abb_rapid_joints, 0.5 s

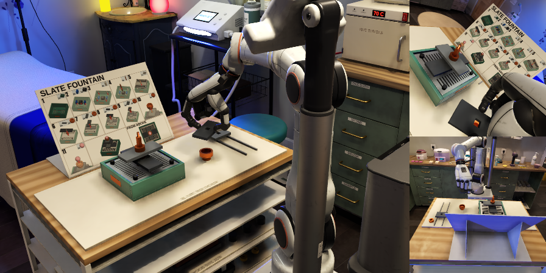R joints 26 -9 108 8 69 -74, 520 -119 140, -6 -2 -100, 94 33 -6, 27, tips 23 33 156, 24 98 156, 9 64 89, -15 61 79, -31 59 72. Torso joints 350. Base. Camera -448 727 740, 68 -59 -43, -67 -74 -5
MoveAbsJ [26.4,-8.5,107.8,8.3,69.2,-74.5], vmax, fine, tool0;
g_MoveTo 27.4;
Set_thumb [23.4,32.6,156.0];
Set_index [23.9,98.4,155.9];
Set_middle [9.0,64.2,89.0];
Set_ring [-14.8,60.8,79.4];
Set_little [-31.1,59.3,72.3];
Set_torso [350.0];
Set_base [0.0,0.0,0.0];

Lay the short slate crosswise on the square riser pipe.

MoveAbsJ [20.3,-0.5,95.8,6.2,83.8,-90.5], vmax, fine, tool0;
g_MoveTo 12.1;
Set_thumb [24.9,50.5,149.2];
Set_index [26.2,83.8,150.5];
Set_middle [9.0,63.6,89.3];
Set_ring [-14.3,60.7,79.3];
Set_little [-30.3,59.0,73.0];
